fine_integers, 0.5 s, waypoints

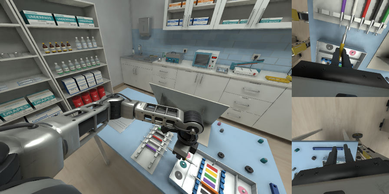R 300 -420 150, 0 0 -100, -100 -9 0, 22. L 383 7 80, 0 0 -100, 99 -16 0, 9. Base. Camera 119 41 533, 74 38 -55, 46 -89 0
30041,-42047,14970,23199,-21160,38,2231,38289,700,7985,-23906,-20296,3,863,0,0,0

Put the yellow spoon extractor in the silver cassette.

30037,-42053,14960,23205,-21167,27,2231,41084,-12783,7247,-24319,-19905,-49,575,-2,3,3
